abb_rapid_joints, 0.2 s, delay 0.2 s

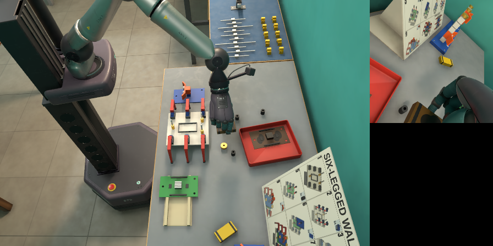R joints 14 48 -21 79 -28 44 87, 549 -357 126, -1 0 -100, -8 -100 0, 18, tips 15 24 124, 15 68 125, 7 45 63, -10 43 56, -22 42 51. Torso joints 681. Base. Camera 426 -919 972, -2 58 -81, 98 -13 -12
MoveAbsJ [13.7,48.3,-20.7,78.8,-27.6,43.8,86.6], vmax, fine, tool0;
g_MoveTo 17.8;
Set_thumb [15.2,23.6,124.5];
Set_index [15.4,67.6,125.0];
Set_middle [6.7,45.2,63.2];
Set_ring [-10.5,42.9,55.7];
Set_little [-22.2,42.2,50.9];
Set_torso [680.7];
Set_base [0.0,0.0,0.0];

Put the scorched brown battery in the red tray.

MoveAbsJ [20.5,66.3,-16.3,50.3,-24.0,50.3,78.9], vmax, fine, tool0;
g_MoveTo 2.5;
Set_thumb [16.1,34.8,122.2];
Set_index [16.8,56.6,122.1];
Set_middle [6.7,45.0,63.5];
Set_ring [-10.7,43.1,55.3];
Set_little [-21.8,42.2,50.9];
Set_base [0.1,0.0,0.0];
